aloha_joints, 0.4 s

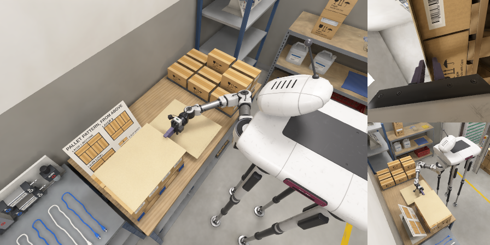R joints 71 79 -102 126 -11 33 -6, 616 184 1057, 1 100 0, 0 0 -100, 20. Torso joints 684. Base. Camera 173 598 2081, 34 -45 -83, -79 -61 0
[1.233, 1.382, -1.787, 2.199, -0.187, 0.568, -0.107, 0.18, 0.684, 0.000, 0.000, 0.000]

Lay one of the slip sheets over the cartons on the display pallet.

[1.249, 1.389, -1.785, 2.202, -0.185, 0.583, -0.104, 0.18, 0.684, 0.000, 0.000, 0.000]
